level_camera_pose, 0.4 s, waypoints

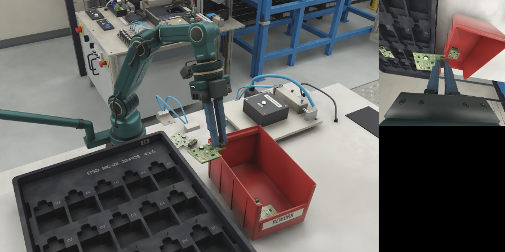R 65 529 645, 17 90 -40, 86 6 51, 10. Camera 712, 0 61 79, 100 0 0
R516632411517590460586506551010

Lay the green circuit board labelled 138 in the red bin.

R537642423517592464586504550007
